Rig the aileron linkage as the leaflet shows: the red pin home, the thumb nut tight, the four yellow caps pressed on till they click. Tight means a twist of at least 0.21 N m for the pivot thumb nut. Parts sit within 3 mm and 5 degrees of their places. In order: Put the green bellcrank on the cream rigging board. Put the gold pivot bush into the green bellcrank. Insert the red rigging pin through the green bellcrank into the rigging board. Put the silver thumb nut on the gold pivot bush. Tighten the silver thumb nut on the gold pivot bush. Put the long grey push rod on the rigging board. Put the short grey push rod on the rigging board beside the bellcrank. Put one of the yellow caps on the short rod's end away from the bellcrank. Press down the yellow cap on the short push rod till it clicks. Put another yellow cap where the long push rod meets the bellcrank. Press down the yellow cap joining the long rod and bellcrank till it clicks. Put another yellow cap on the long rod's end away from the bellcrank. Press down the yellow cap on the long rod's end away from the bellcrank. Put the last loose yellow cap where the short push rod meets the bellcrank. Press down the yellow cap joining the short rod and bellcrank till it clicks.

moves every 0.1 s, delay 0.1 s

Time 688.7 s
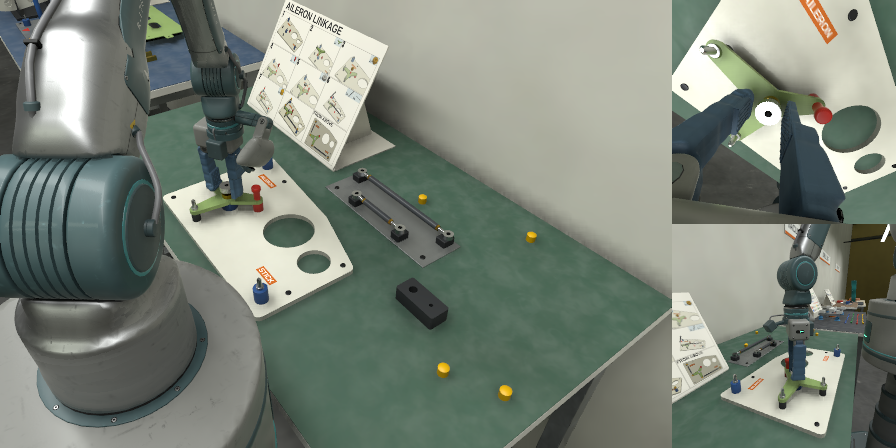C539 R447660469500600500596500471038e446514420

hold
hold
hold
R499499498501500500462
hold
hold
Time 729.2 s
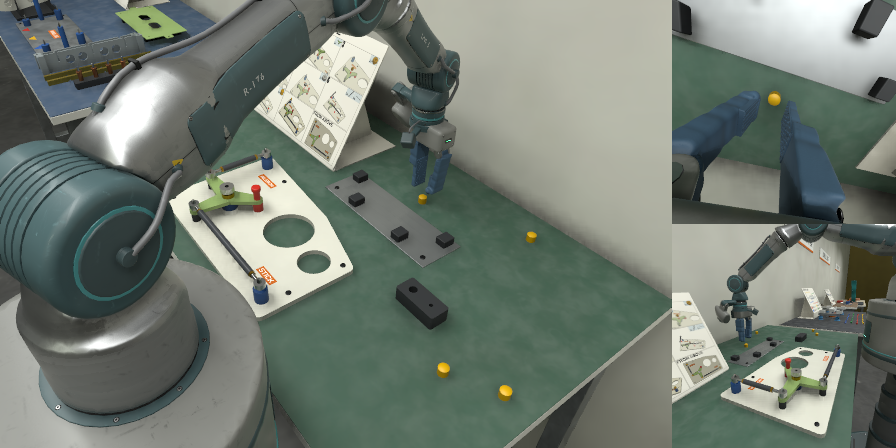C539 R545663481500600500441500581031e500544416

hold
R499508496
R498517494
R499520494
R501515496
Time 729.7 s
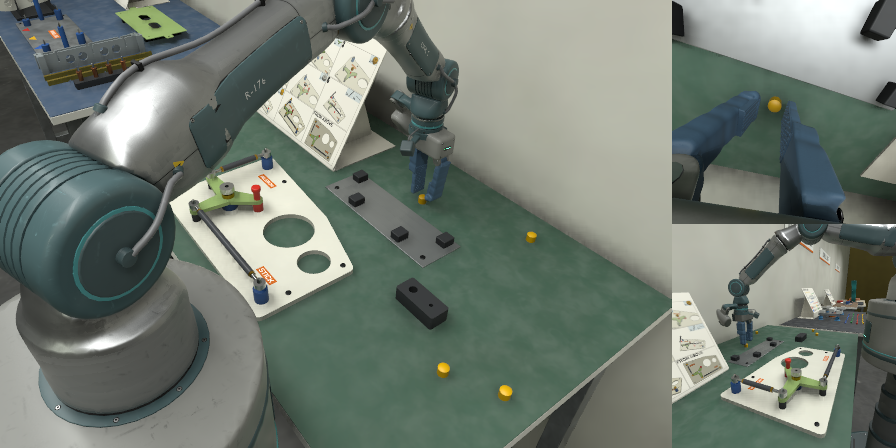C539 R545669480500600500441500581031e500547417

R501510497
R501506497
hold
R500501498
hold
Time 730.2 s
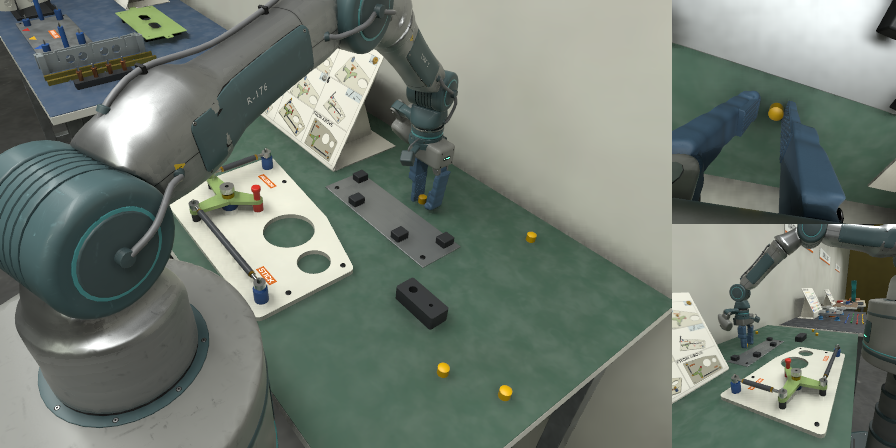C539 R545671479500600500441500581031e501549417

R500501498500500500469
hold
hold
hold
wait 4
R496487498
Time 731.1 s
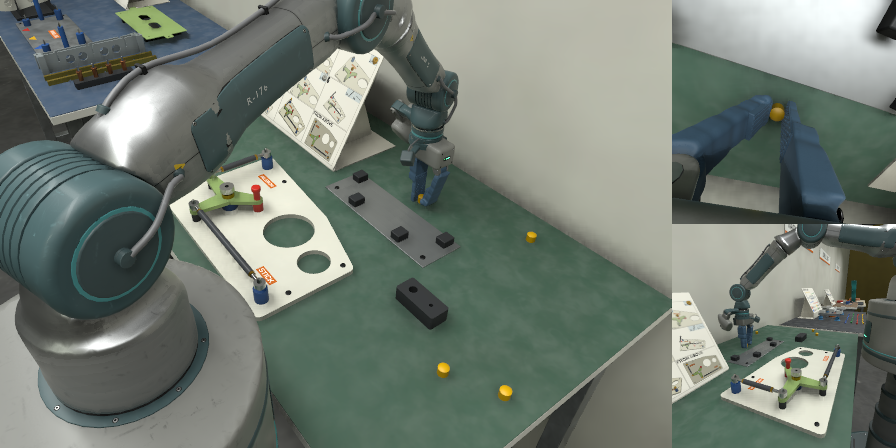C539 R545671479500600500441500581016e501549417

R489474498
R472468499
R456474498
R447482499
R446488499
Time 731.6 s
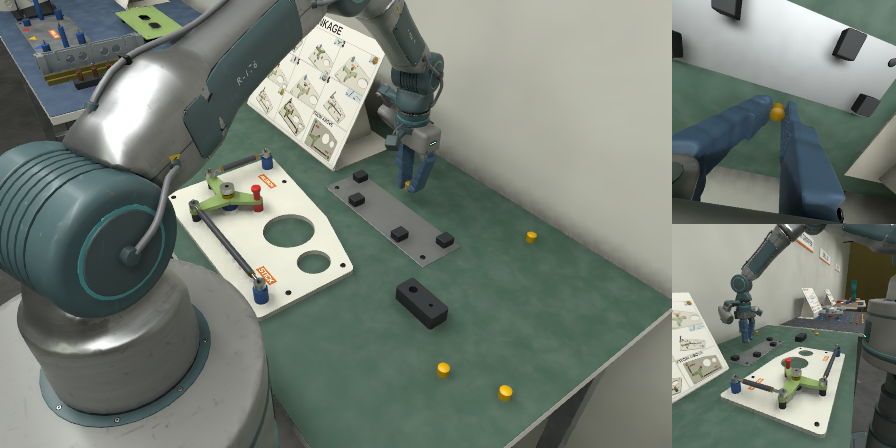C539 R529660479501600500441500581016e492532417

R445492499
R445492499
R445492499
R446492500
R446492503
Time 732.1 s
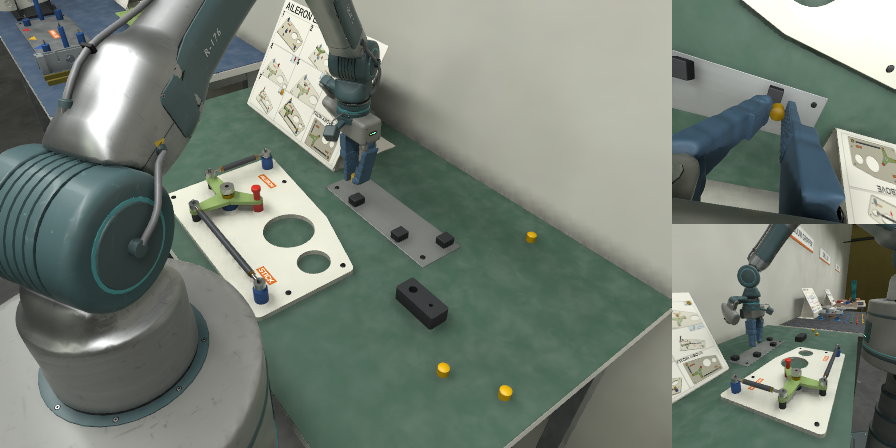C539 R503657479501600500441500581016e476522418

R447493509
R449492517
R453490526
R458489533
R463490536
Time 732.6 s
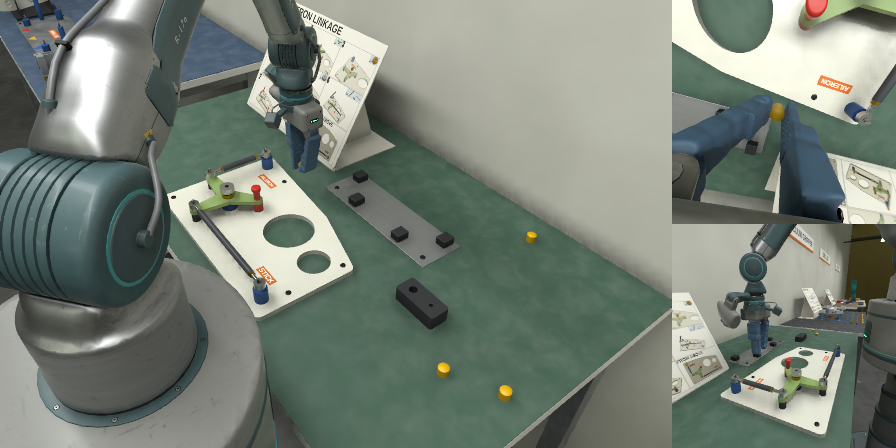C539 R474652490501600500441501581016e461522423

R468492538
R471494538
R475500532
R480505524
R489508513
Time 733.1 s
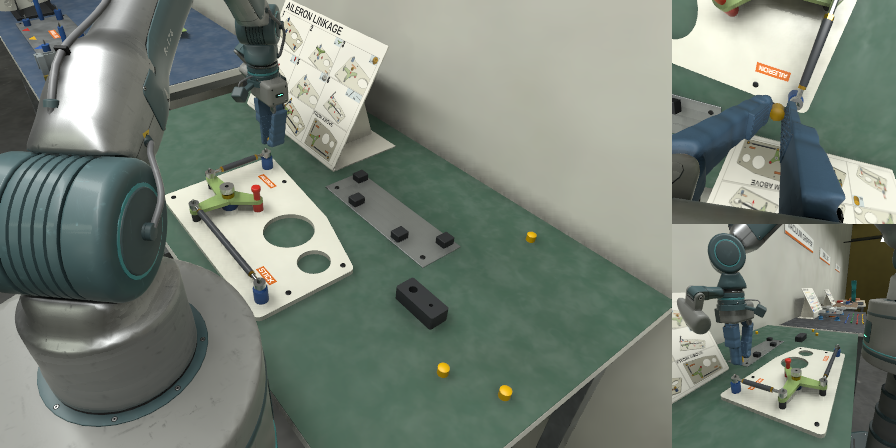C539 R460652508500600499441501581016e452534430

R495509505
R499506500
hold
hold
hold
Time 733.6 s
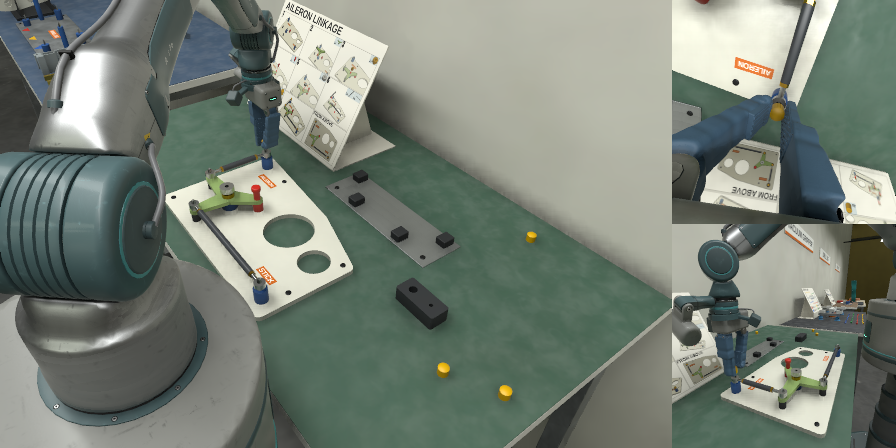C539 R459655510500600500441500581016e452537431

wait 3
R499499498
R498500498
R498502499
R499503499
R500504499
R500504499
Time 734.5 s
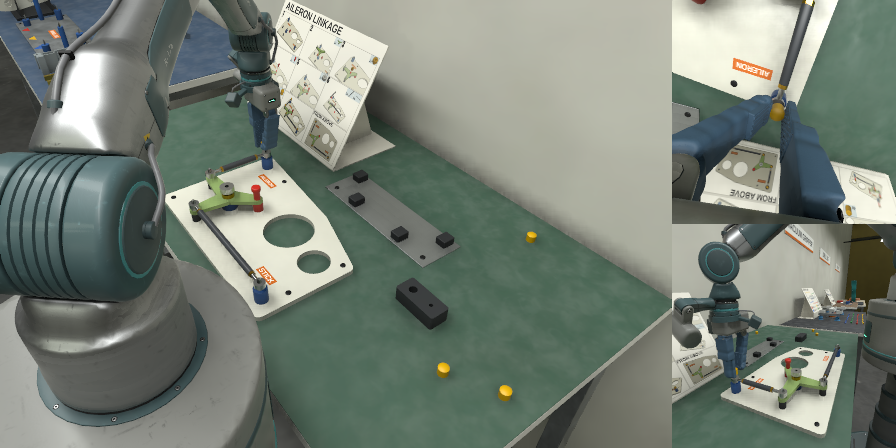C539 R458656510500600500441500581016e452538431

hold
hold
hold
R499499499500500500515
R499499499500500500510
hold
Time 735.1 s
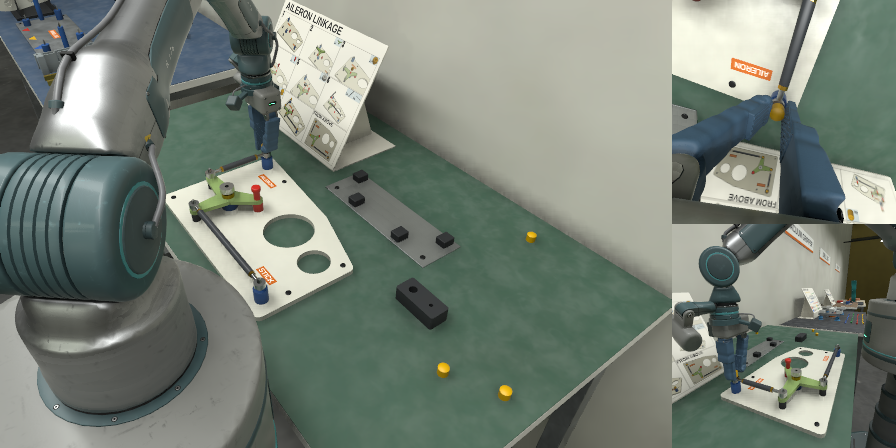C539 R458658510500600500441500581028e452539432

R500498498
hold
hold
R500498499
R499497500
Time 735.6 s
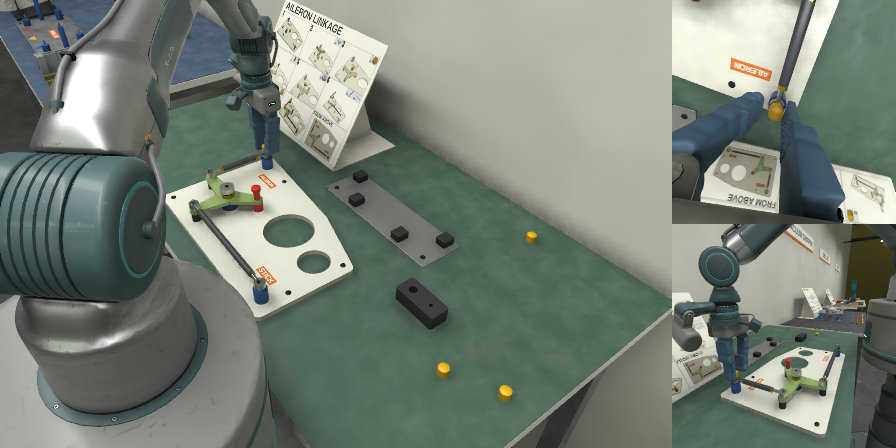C539 R458658510500600500441500581026e452539432

R498495501
R498489500
R500484498
R503485494
R505490491
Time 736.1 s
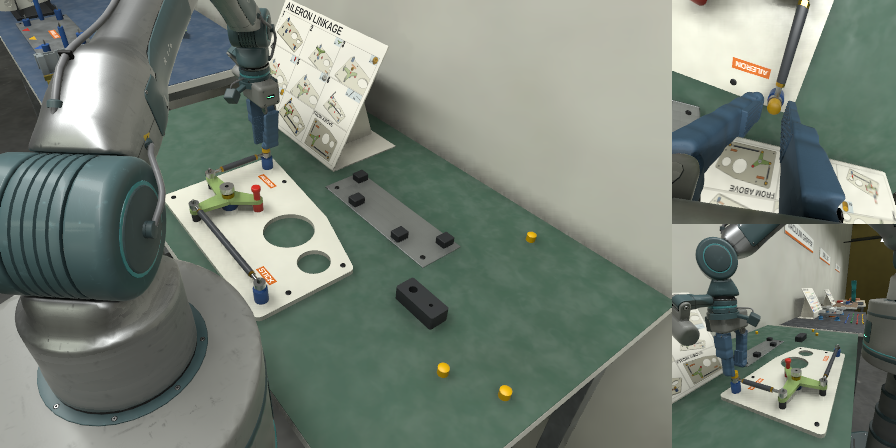C539 R458653510500600500441500581026e452536431

R505495491
R504499492
R502503495
R500506497
R499507499
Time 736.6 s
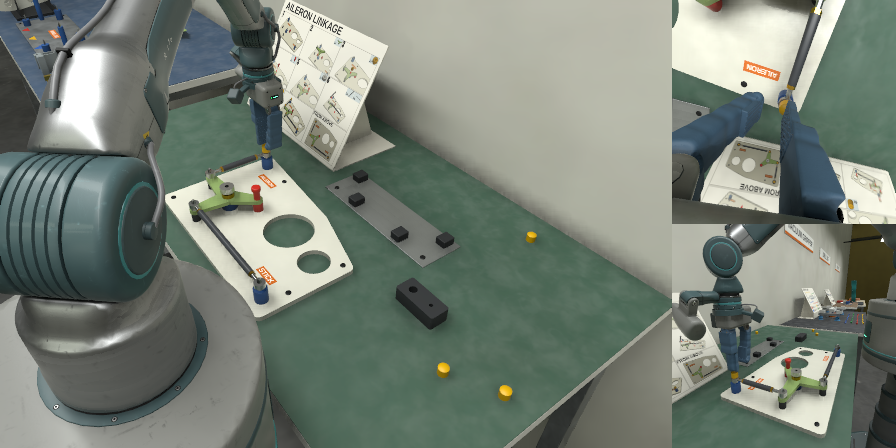C539 R460654508500600500441500581026e453534430

R500506499
R500506499
hold
hold
R502490498500499500500
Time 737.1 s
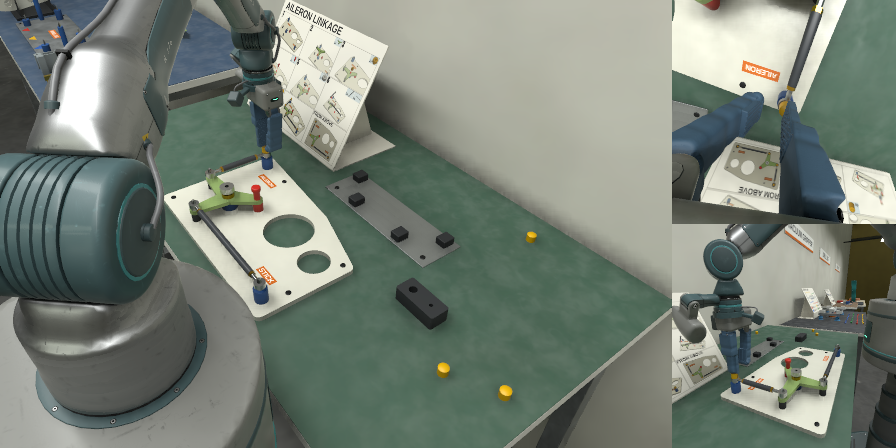C539 R460654508500600500441500581026e453535430

R507476495500497500500
R522470488501493500500
R538477479500490500500
R549490475500488500500
R551500475500487500504
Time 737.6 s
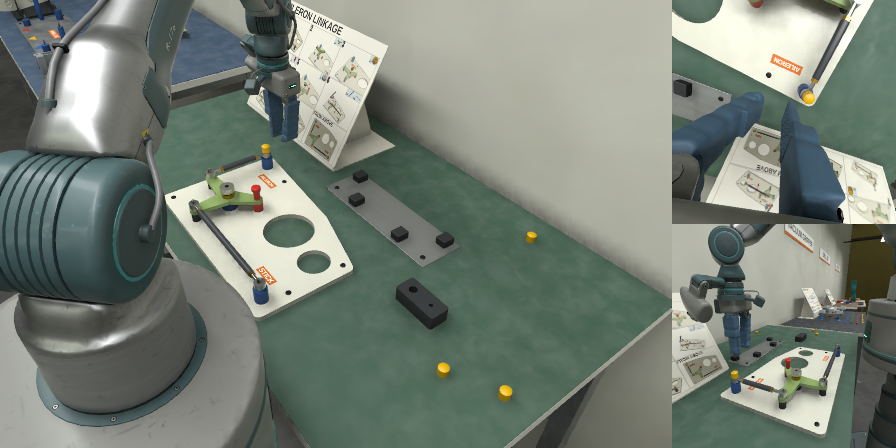C539 R474645501500600500430500572026e460525425

R550504475500486500500
R550504475500485499500
R550503474500484499500
R551502474500484499500
R551502475499484500500
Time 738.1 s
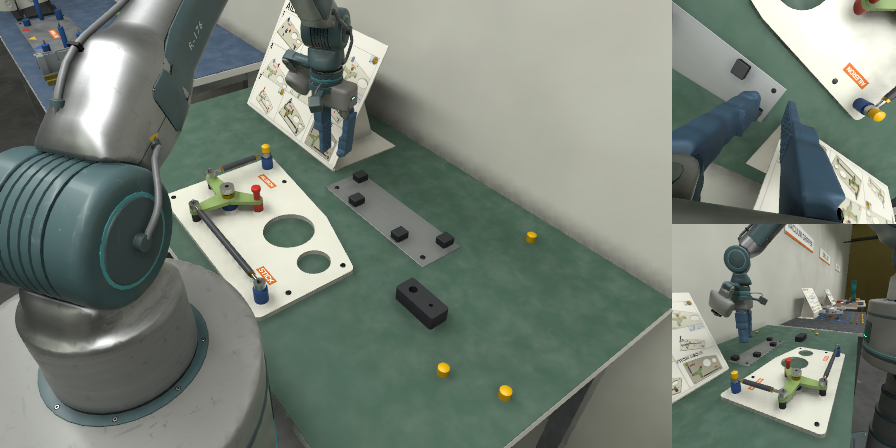C539 R501648489500600501413500550030e475522419

R550502476499484500500
R550503476500484500500
R550503474500484499500
R550503473500484499500
R550502474500483499500
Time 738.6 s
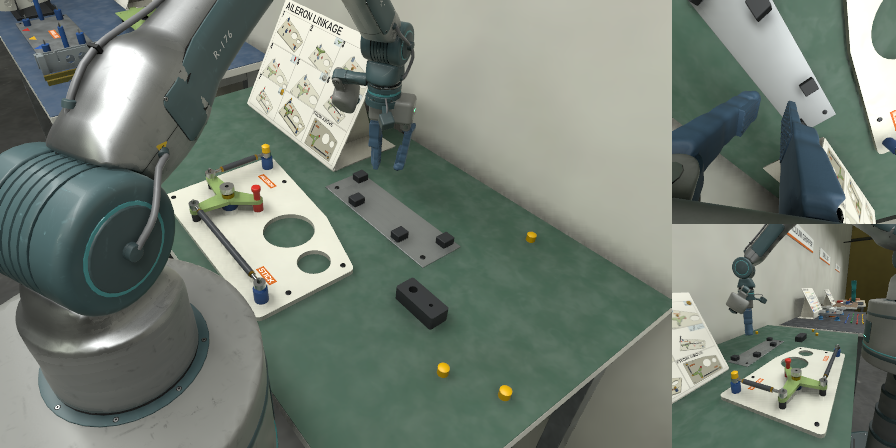C539 R530650475500600500402500519030e490524413

R549502474500483499500
R549503474500484500500
R550504474500485500500
R551504475500485499500
R551504477500485499500
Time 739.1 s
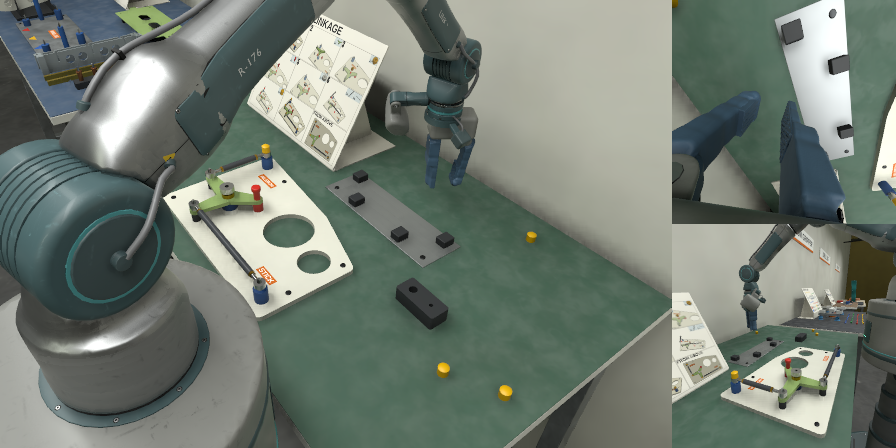C539 R554652464499600500400499493030e505530406

R550505477500486499500
R549505476500487499500
R548503475500487499500
R547504476500489499500
R545506477500491499500
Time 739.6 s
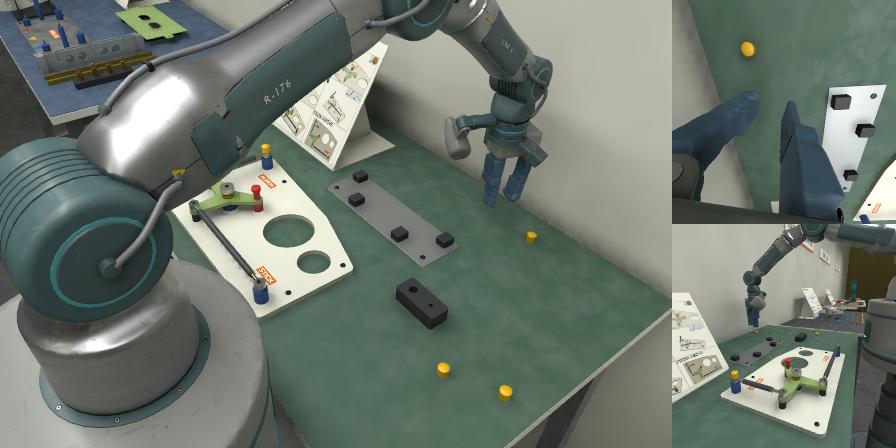C539 R580655452500600500405500469030e518541399

R537510481500495500500
R527513485
R514514491500500499500
R504511495
R499506499
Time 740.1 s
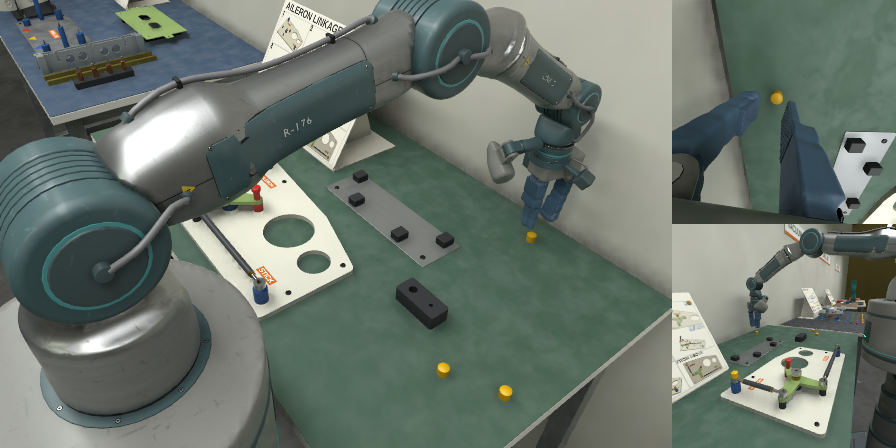C539 R593662446499600500407499465030e525553395

hold
hold
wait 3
R498498500
hold
hold
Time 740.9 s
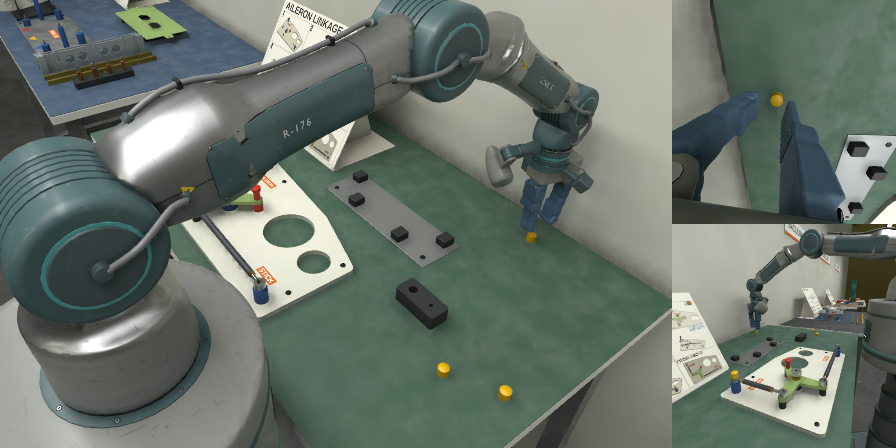C539 R593663446500600500406500465030e524553395

R498499499
hold
R498500499
R499507497
R499515496
R500518497
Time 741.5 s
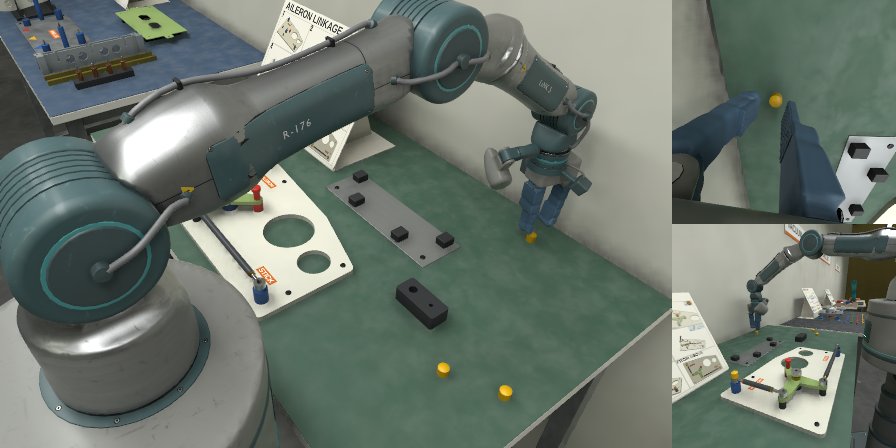C539 R592666445500600500406500465030e525556395

R501515499
R501511500
R501506500
R500502499
R500500499
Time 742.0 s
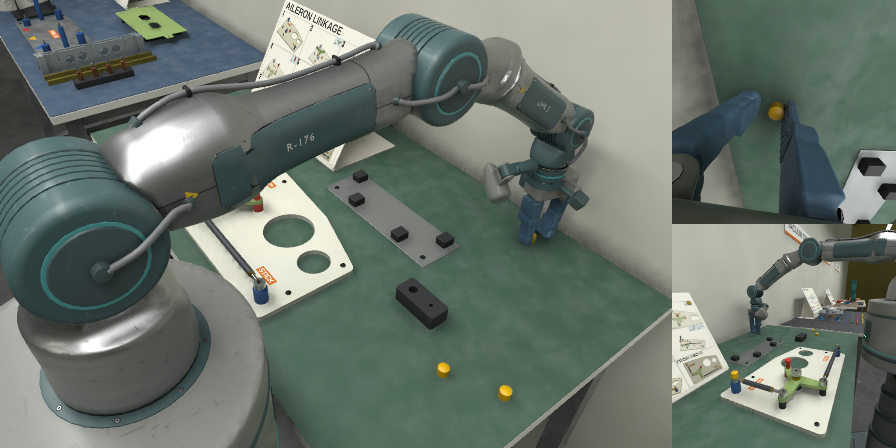C539 R593671445500600500406500465030e526561395

R500500499500500500469
hold
hold
hold
hold
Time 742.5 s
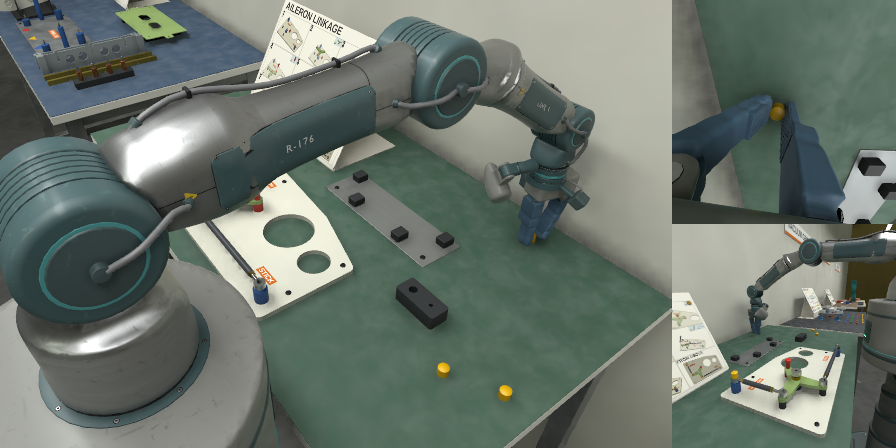C539 R594671445499600500406499465016e526562395

hold
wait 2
R493485499500499499500
R484471499
R468466503500498500500
R452476504500498501500
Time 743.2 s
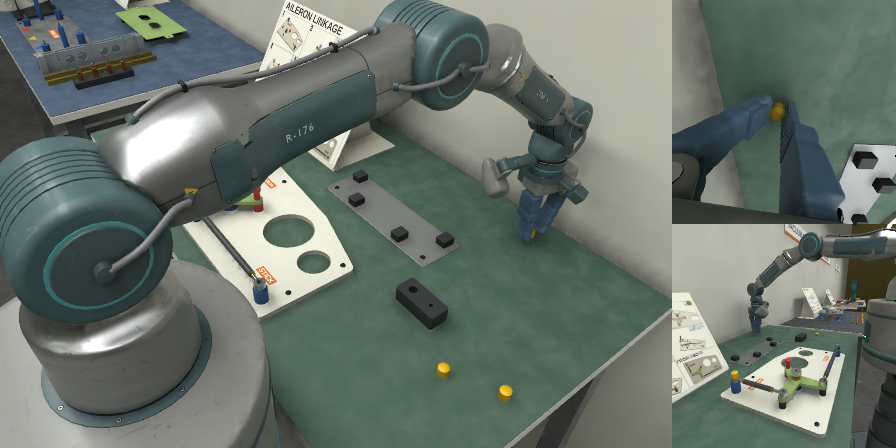C539 R587663446501600500407501463016e522548396

R444485506500498501500
R442490505500498501500
R442493504499497501500
R442494503499497501500
R442494503500497501500
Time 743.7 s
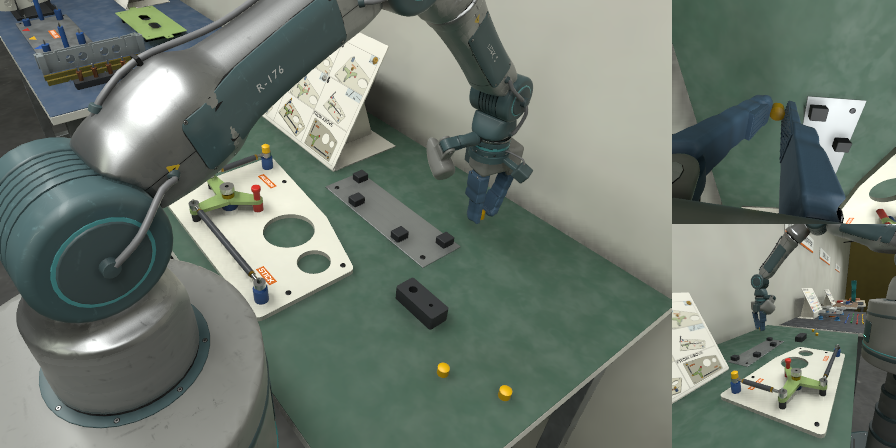C539 R558658448501600500409501459016e509527400

R442493503500497501500
R442493503500497501500
R442494504500497501500
R442494504500497501500
R442493504500497501500
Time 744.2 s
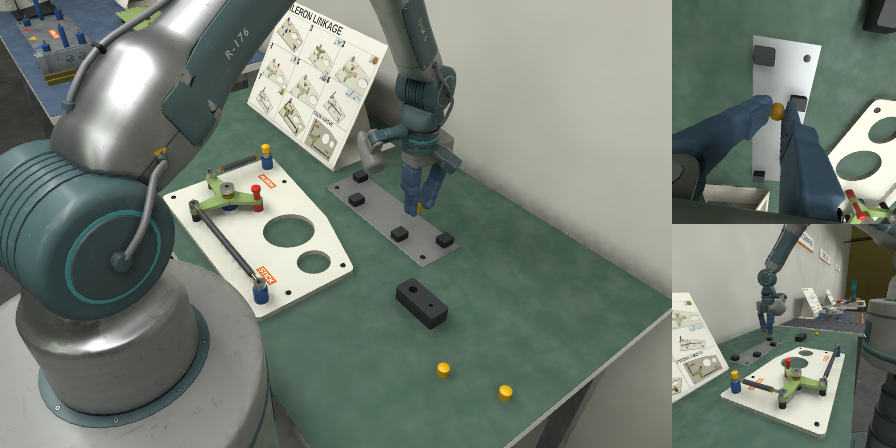C539 R531656450501600500411501455016e493514404

R442493503500497501500
R442494504500497501500
R442495504500497501500
R441495504500497501500
R441495504500497500500
